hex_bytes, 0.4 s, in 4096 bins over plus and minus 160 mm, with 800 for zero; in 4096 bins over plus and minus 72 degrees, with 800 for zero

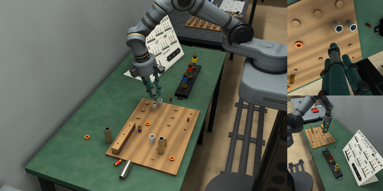R 54 769 1089, 28 96 1, -1 -1 100, 29. Base. Camera 892, 0 58 82, 100 0 0

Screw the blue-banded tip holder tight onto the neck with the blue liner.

A963F97F1797929408C5F800800800
